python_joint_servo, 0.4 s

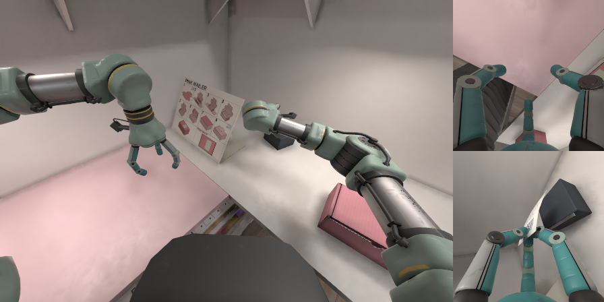R joints 82 19 -79 88 58 -124 -37, 717 -173 188, 79 -46 -42, -23 41 -88, 0, tips 0 -9 146, 6 2 145, -5 3 146. L joints 115 48 -101 115 -107 110 50, 428 226 180, -2 0 -100, 94 35 -1, 84, tips 0 49 146, 43 -25 147, -43 -25 146. Torso joints 255. Base. Camera 110 5 518, 74 3 -67, 5 -100 0
right.servo_j([1.424, 0.335, -1.373, 1.532, 1.021, -2.168, -0.646])
right.gripper.move(0.000)
right.move_thumb(0.000, -0.009, 0.146)
right.move_index(0.006, 0.002, 0.145)
right.move_middle(-0.005, 0.003, 0.146)
left.servo_j([2.006, 0.829, -1.760, 2.004, -1.863, 1.925, 0.877])
left.gripper.move(0.084)
left.move_thumb(0.000, 0.049, 0.146)
left.move_index(0.043, -0.025, 0.147)
left.move_middle(-0.043, -0.025, 0.146)
torso.move(0.255)
base.move(0.000, 0.000, 0.000)

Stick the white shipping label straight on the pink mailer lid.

right.servo_j([1.438, 0.336, -1.381, 1.534, 1.038, -2.177, -0.637])
right.gripper.move(0.002)
right.move_thumb(0.000, 0.003, 0.140)
right.move_index(-0.009, -0.005, 0.136)
right.move_middle(0.012, -0.006, 0.134)
